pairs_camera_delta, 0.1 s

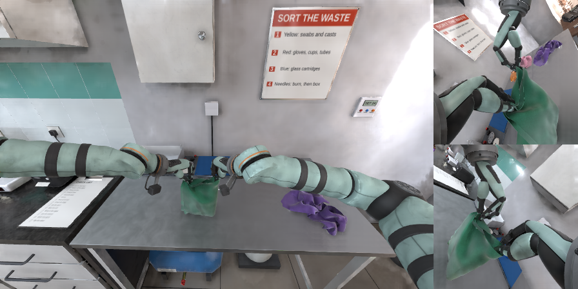R 2 111 492, -15 71 69, -51 -65 56, 0, tips 13 41 102, 19 47 106, 4 41 103. L -97 122 504, 21 74 64, -71 56 -43, 0, tips 11 -36 105, 19 -42 105, 3 -47 104. Base. Head 2 27. Camera 600, 0 -87 -50

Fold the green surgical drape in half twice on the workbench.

R: position x=+0 y=+27 z=-7 rotation rx=-1.1 ry=-0.2 rz=-0.7 thumb thumb_x=+1 thumb_y=+9 thumb_z=-4 index index_x=-2 index_y=-12 index_z=-5 middle middle_x=+0 middle_y=+0 middle_z=+0 | L: position x=-1 y=+28 z=-8 rotation rx=-0.6 ry=-0.3 rz=+0.4 thumb thumb_x=+4 thumb_y=-21 thumb_z=-8 index index_x=-3 index_y=+15 index_z=-7 middle middle_x=+0 middle_y=+4 middle_z=-2 | base forward=+0 left=+0 turn_left=+0.0
